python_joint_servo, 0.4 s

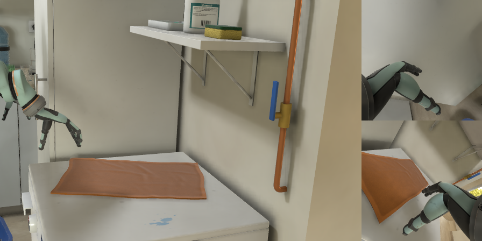R joints -28 93 -13 118 25 -30 84, 315 -474 1006, 9 -3 -100, 99 -10 10, 81, tips 13 -10 103, 18 89 104, 3 90 105. L joints -32 24 -18 130 17 -68 42, 234 239 904, 0 0 -100, -100 0 0, 81, tips 13 10 103, 18 -89 104, 3 -89 105. Torso joints 422. Camera 156 -1658 1390, 39 89 -25, 92 -39 6
right.servo_j([-0.493, 1.621, -0.223, 2.062, 0.434, -0.524, 1.465])
right.gripper.move(0.081)
right.move_thumb(0.013, -0.010, 0.103)
right.move_index(0.018, 0.089, 0.104)
right.move_middle(0.003, 0.090, 0.105)
left.servo_j([-0.553, 0.415, -0.316, 2.274, 0.293, -1.184, 0.735])
left.gripper.move(0.081)
left.move_thumb(0.013, 0.010, 0.103)
left.move_index(0.018, -0.089, 0.104)
left.move_middle(0.003, -0.089, 0.105)
torso.move(0.422)

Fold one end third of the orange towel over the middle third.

right.servo_j([-0.444, 1.231, -0.139, 2.042, 0.635, -0.808, 1.151])
left.servo_j([-0.551, 0.414, -0.316, 2.273, 0.293, -1.185, 0.735])
